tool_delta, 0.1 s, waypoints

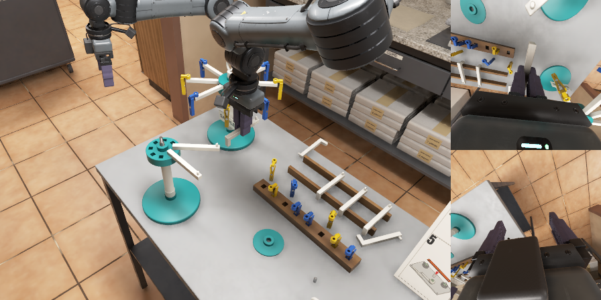R -371 571 961, -9 100 -3, -39 0 92, 94. L 42 583 712, 1 100 0, -67 0 74, 11. Base. Camera 1594, 0 68 73, 100 0 0

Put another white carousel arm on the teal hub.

R499500500 L582560462500500507489 B500500500
